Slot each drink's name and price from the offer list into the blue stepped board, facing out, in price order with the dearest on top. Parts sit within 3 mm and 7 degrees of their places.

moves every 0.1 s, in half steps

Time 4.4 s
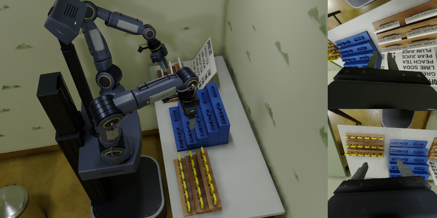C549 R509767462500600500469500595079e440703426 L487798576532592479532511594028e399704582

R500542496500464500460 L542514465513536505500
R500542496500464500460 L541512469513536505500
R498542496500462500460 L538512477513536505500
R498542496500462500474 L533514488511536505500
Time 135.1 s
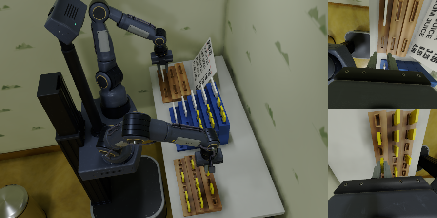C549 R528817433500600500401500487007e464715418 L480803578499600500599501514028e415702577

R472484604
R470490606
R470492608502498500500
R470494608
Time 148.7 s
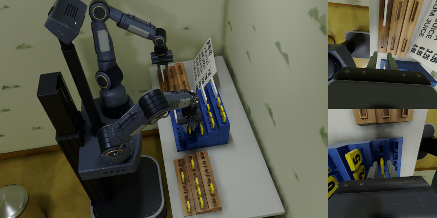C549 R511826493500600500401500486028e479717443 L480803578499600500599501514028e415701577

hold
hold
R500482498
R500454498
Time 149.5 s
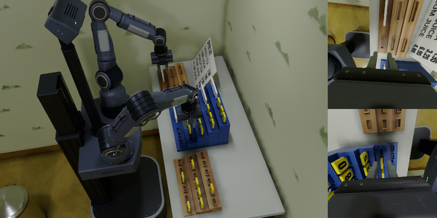C549 R511810485501600501401501486028e467710434 L480803578499600500599501514028e415701577

R489500391
R489512389
R491516388
R491516388
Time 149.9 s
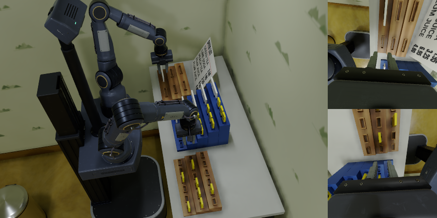C549 R509812462500600501401500486028e457708425 L480803578499600500599501514028e415701577

R491516386
R491516390
R491518390
R491516388
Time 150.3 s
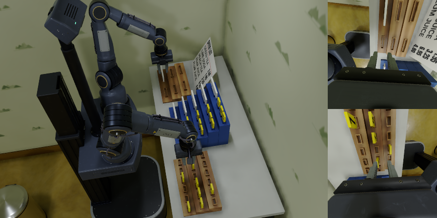C549 R508816437500600501401500486028e449707420 L480803578499600500599501514028e415701577

R489516391
R489518391
R491518390
R491518390
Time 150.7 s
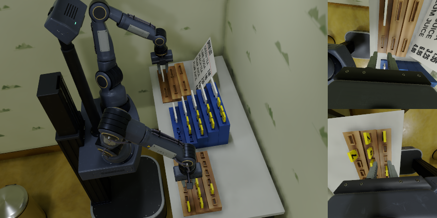C549 R506820413500600501401500486028e448709416 L480803578499600500599501514028e415701577

R493524408498502500500
R494534434
R496536464
R496526486
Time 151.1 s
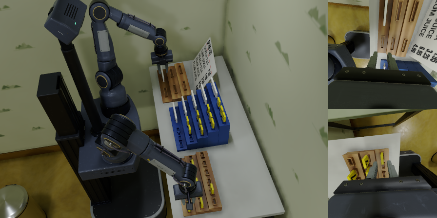C549 R505827398500600501401500487028e451712411 L480803578499600500599501514028e415701577

R498512498
R498504502
hold
hold
hold
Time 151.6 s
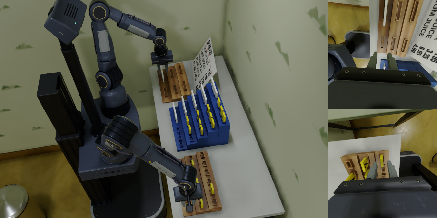C549 R505829398500600500401500487028e452713411 L480803578499600500599501514028e415701577

hold
hold
R498498502
hold
R498498502
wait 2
R500514502
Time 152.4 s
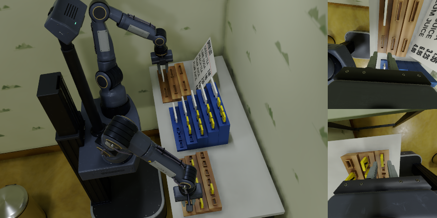C549 R505829398500600500401500487028e452713411 L480803578499600500599501514028e415701577

R500528502
R500532500
R498526498500498500500
R496518498
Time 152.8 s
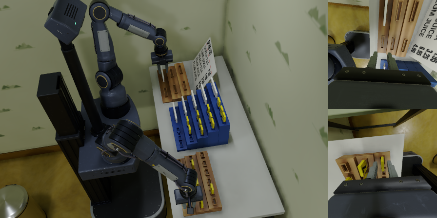C549 R505835398500600500401500486028e456716409 L480803578499600500599501514028e415701577

R498512500
R498506500
R498502500
R498500502
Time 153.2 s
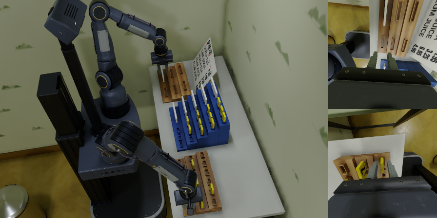C549 R505837398500600500401500486028e457717408 L480803578499600500599501514028e415701577

hold
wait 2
R498498500500500500472
hold
hold
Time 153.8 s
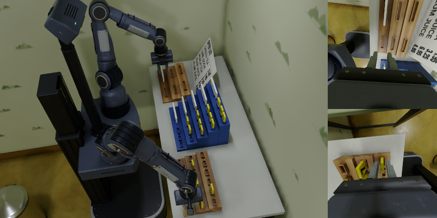C549 R505837398500600500401500486016e457717408 L480803578499600500599501514028e415701577

hold
hold
hold
R498490500
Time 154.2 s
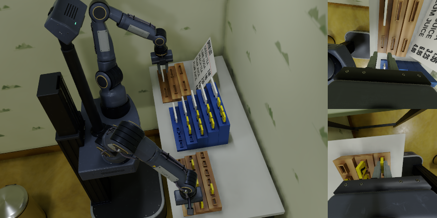C549 R505837398500600500401500486007e457717408 L480803578499600500599501514028e415701577

R498470500
R499452510
R501440528
R504444554
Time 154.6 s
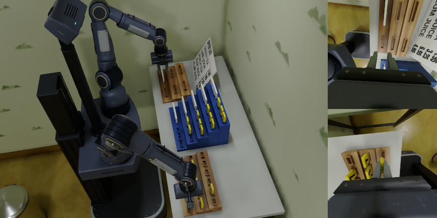C549 R506826402500600500401500486007e452713411 L480803578499600500599501514028e415701577

R507460580
R507472596
R505478598
R506478600
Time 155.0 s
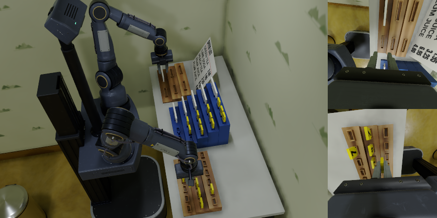C549 R508821423500600500401500486007e450709417 L480803578499600500599501514028e415701577

R506478602
R508482600
R508484600
R508484604
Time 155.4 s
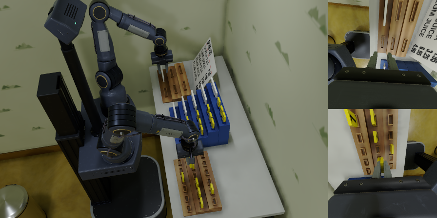C549 R510817444500600500401500486007e453708421 L480803578499600500599501514028e415701577

R506484602
R508486602
R510490600
R510492604
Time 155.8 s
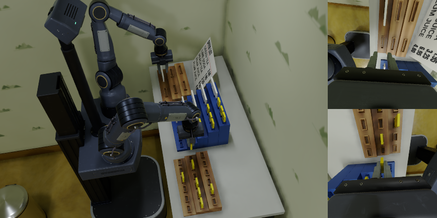C549 R512814467500600500401500486007e461709427 L480803578499600500599501514028e415701577

R508492602e546514535
R506502588
R503522560
R502530532
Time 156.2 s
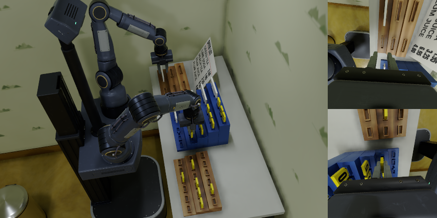C549 R513816482500600500401500486007e470712435 L480803578499600500599501514028e415701577

R499524512
R498516502
R498512496
R498506498
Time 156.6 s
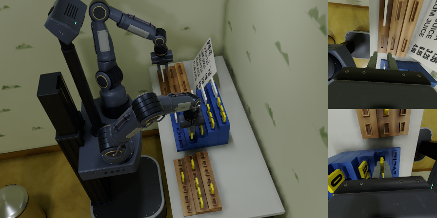C549 R513820484500600500401500486007e473714436 L480803578499600500599501514028e415701577

hold
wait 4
R500500496
hold
hold
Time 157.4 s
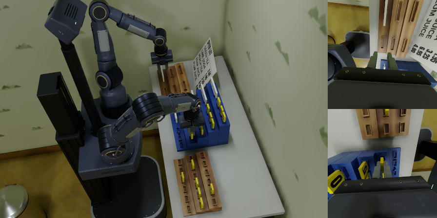C549 R513821484500600500401500486007e474714436 L480803578499600500599501514028e415701577

hold
R498500500
R498502500
R498506500
R498508500
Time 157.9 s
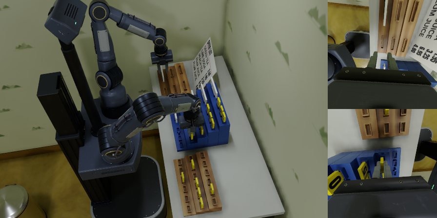C549 R513822484500600500401500486007e474714437 L480803578499600500599501514028e415701577

R498512500
R498514500
R498514500
R500514498
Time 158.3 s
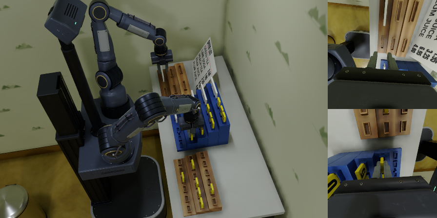C549 R513825484500600500401500486007e476715437 L480803578499600500599501514028e415701577

R500510498
hold
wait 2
R500500498500500498521
hold
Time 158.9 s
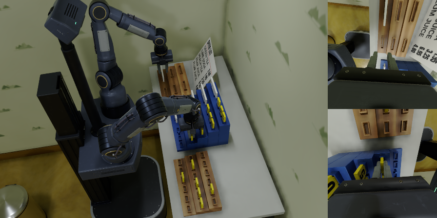C549 R513826484499600500401500486007e476716438 L480803578499600500599501514028e415701577

hold
hold
hold
hold
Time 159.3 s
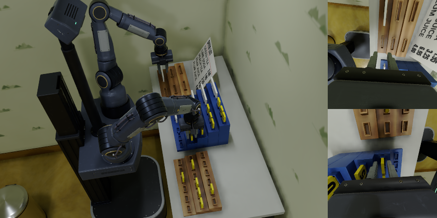C549 R513826484500600500401500486028e476716438 L480803578499600500599501514028e415701577

R498484498
R498458498
R497434492
R498418480
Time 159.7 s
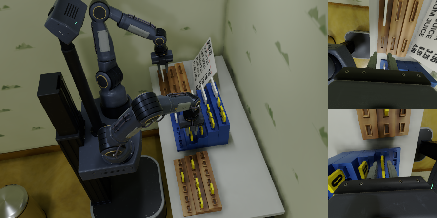C549 R513818483500600500401500486028e472713435 L480803578499600500599501514028e415701577

R499432454
R497470424
R497506404
R498516396
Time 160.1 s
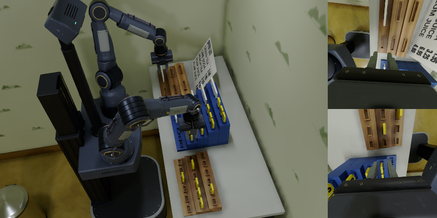C549 R513811469500600500401500486028e461709428 L480803578499600500599501514028e415701577

R497522402
R497530410
R498540430
R497548460
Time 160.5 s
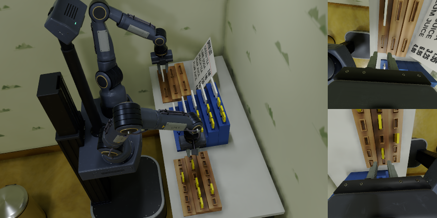C549 R513817450500600501401500486028e458710422 L480803578499600500599501514028e415701577

R496544484
R498528496
R498514498
hold
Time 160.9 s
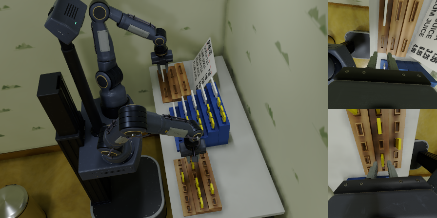C549 R513824448500600500401500486028e462712422 L480803578499600500599501514028e415701577

hold
hold
R498514500
R498530498
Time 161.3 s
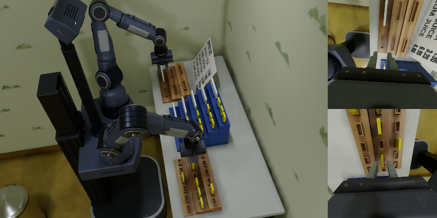C549 R513825448500600500401500486028e463712422 L480803578499600500599501514028e415701577

R498534498
R498528500
R498520500
R498514500
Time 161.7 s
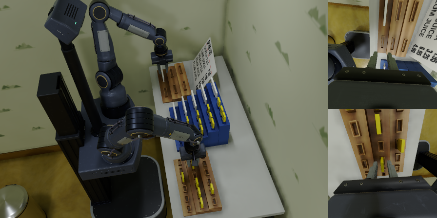C549 R513832447500600500401500486028e467715422 L480803578499600500599501514028e415701577

hold
R498502500
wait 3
R498500500500500500472
hold
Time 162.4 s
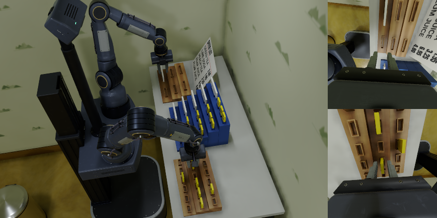C549 R513833448500600500401500486028e468715422 L480803578499600500599501514028e415701577

hold
hold
hold
hold
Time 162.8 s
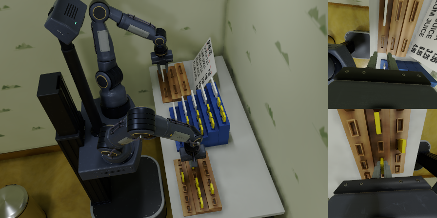C549 R513833448500600500401500486008e468715422 L480803578499600500599501514028e415701577

hold
hold
R498488498
R498468500
R494454515
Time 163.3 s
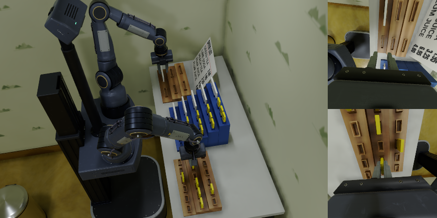C549 R512829448500600500401500486007e466714422 L480803578499600500599501514028e415701577

R487452544
R480462573
R475480592
R470490604
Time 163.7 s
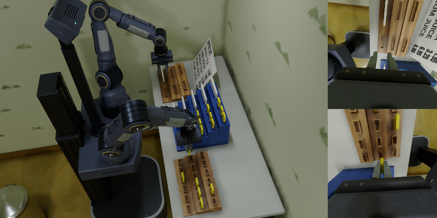C549 R509823461500600500401500486007e463711426 L480803578499600500599501514028e415701577

R468494606
R468496606
R472498606
R474500604
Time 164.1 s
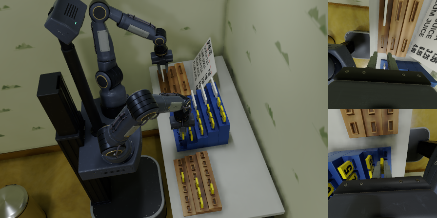C549 R503822484500600500401500486007e469711437 L480803578499600500599501514028e415701577

R470500608
R474510590
R481526563
R488534536
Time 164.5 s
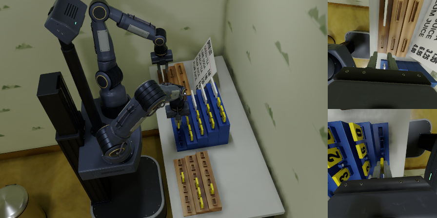C549 R498825504500600500401500486007e475714450 L480803578499600500599501514028e415701577

R493526513
R496516500
R498510496
R500508496
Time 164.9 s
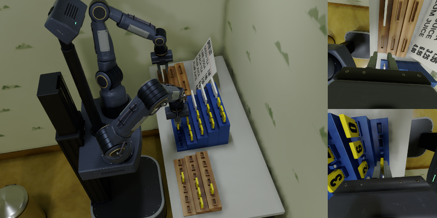C549 R497830505500600500401500486007e478715454 L480803578499600500599501514028e415701577

hold
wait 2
R498500498
R498504498
R498508498
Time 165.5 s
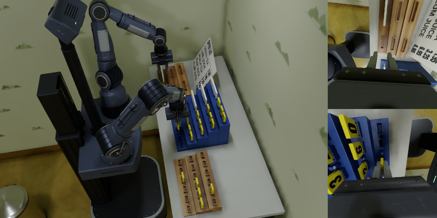C549 R497831505500600500401500486007e478716454 L480803578499600500599501514028e415701577

R498508498
R498512498
R498514498
R498514500
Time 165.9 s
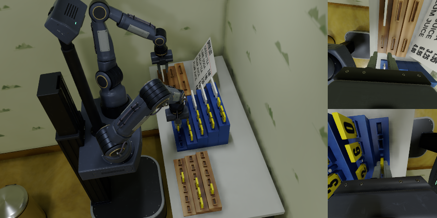C549 R497833505500600500401500486007e479717455 L480803578499600500599501514028e415701577

R498514498
R500510498
hold
hold
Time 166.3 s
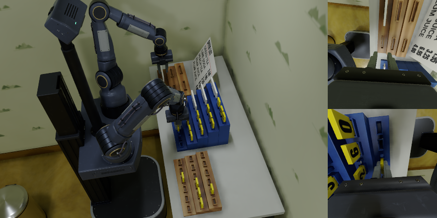C549 R497835505500600500401500486007e481718456 L480803578499600500599501514028e415701577

hold
R498500498500500500521
hold
hold
hold
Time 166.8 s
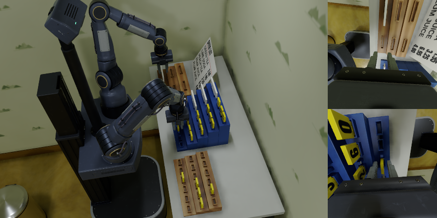C549 R497836505500600500401500486028e481718456 L480803578499600500599501514028e415701577

hold
hold
R500484498
R500460500
R501434492
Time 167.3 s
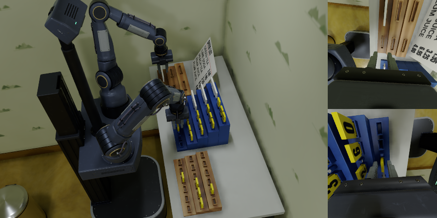C549 R497832505500600500401500486028e479716454 L480803578499600500599501514028e415701577

R501416478
R507428453
R515454424
R521480401
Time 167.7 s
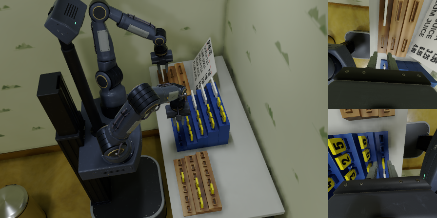C549 R499817495500600500401500486028e469710442 L480803578499600500599501514028e415701577

R520492397
R520496395
R522496395
R522496395
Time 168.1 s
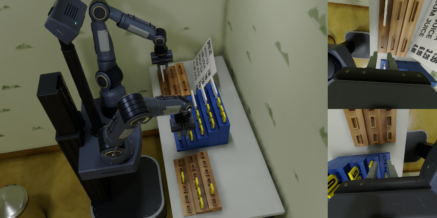C549 R504816473500600501401500486028e461708430 L480803578499600500599501514028e415701577

R522496397
R522496397
R520496399
R520496397
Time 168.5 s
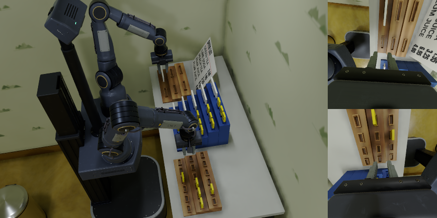C549 R508816454500600501401500486028e455708423 L480803578499600500599501514028e415701577

R520496399
R522496395
R522496395
R520500399
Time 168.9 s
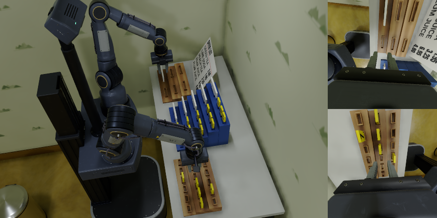C549 R514815428500600501401500486028e452709419 L480803578499600500599501514028e415701577

R517510407
R514524428
R507540455
R502540482
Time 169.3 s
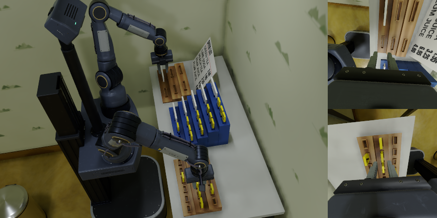C549 R517820413500600501401500486028e456713415 L480803578499600500599501514028e415701577

R499528494
R498514500
hold
hold
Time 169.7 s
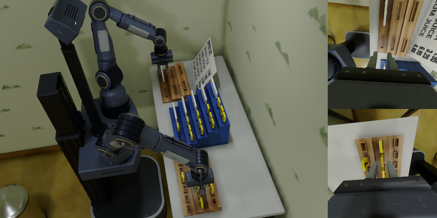C549 R517825412500600500401500486028e458714414 L480803578499600500599501514028e415701577

R498498500
hold
R498508500
R498522500500502500500
R498530500
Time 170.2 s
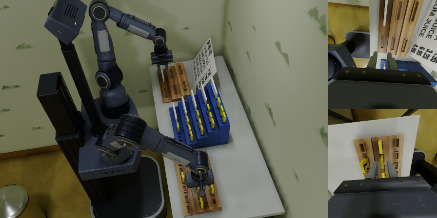C549 R517828412500600500401500487028e460715413 L480803578499600500599501514028e415701577

R498528500
R498524500
R498516500
R498510500
